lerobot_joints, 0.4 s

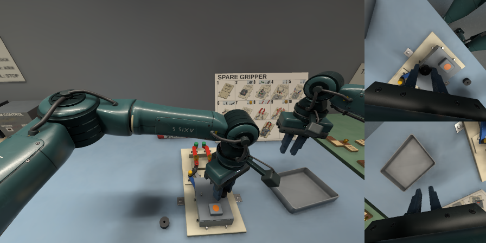R joints 87 68 -77 102 -89 100 -127, 443 -359 111, 0 0 -100, 32 95 0, 19. L joints 97 -7 -96 88 -82 84 -56, 347 -128 61, -1 0 -100, -49 87 1, 31. Torso joints 292. Base. Camera 118 -5 440, 84 -5 -54, -6 -100 0
{"right_j1.pos": 87.3, "right_j2.pos": 67.7, "right_j3.pos": -77.2, "right_j4.pos": 101.7, "right_j5.pos": -88.9, "right_j6.pos": 100.0, "right_j7.pos": -127.1, "right_grip.pos": 17, "left_j1.pos": 96.8, "left_j2.pos": -7.3, "left_j3.pos": -96.0, "left_j4.pos": 88.0, "left_j5.pos": -82.3, "left_j6.pos": 83.5, "left_j7.pos": -56.1, "left_grip.pos": 28, "t1.pos": 291.7, "forward.pos": 0.0, "left.pos": 0.0, "turn_left.pos": 0.0}

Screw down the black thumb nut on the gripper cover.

{"right_j1.pos": 87.3, "right_j2.pos": 67.7, "right_j3.pos": -77.2, "right_j4.pos": 101.7, "right_j5.pos": -88.9, "right_j6.pos": 100.0, "right_j7.pos": -127.1, "right_grip.pos": 17, "left_j1.pos": 98.6, "left_j2.pos": -7.3, "left_j3.pos": -97.6, "left_j4.pos": 88.2, "left_j5.pos": -80.5, "left_j6.pos": 81.5, "left_j7.pos": -3.3, "left_grip.pos": 28, "t1.pos": 291.8, "forward.pos": 0.0, "left.pos": 0.0, "turn_left.pos": 0.0}
